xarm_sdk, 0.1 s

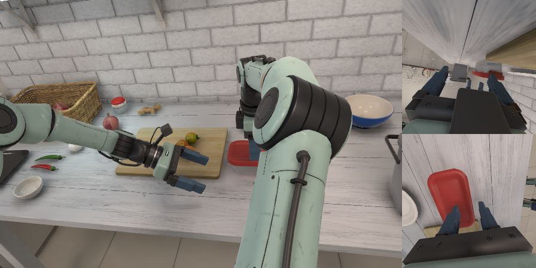R 505 -177 107, 0 0 -100, -100 0 0, 44. L 444 -34 69, 8 -86 -50, 100 9 0, 94. Camera -66 -202 594, 77 23 -59, 18 -97 -14
right.set_servo_cartesian([504.6, -176.5, 106.6, 180.0, 0.0, -90.2])
right.set_gripper_position(401)
left.set_servo_cartesian([444.4, -34.0, 69.1, 179.8, 60.0, 94.8])
left.set_gripper_position(850)

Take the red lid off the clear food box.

right.set_servo_cartesian([504.1, -176.5, 105.7, 180.0, 0.0, -90.2])
left.set_servo_cartesian([444.6, -34.8, 69.2, 179.9, 59.9, 94.7])
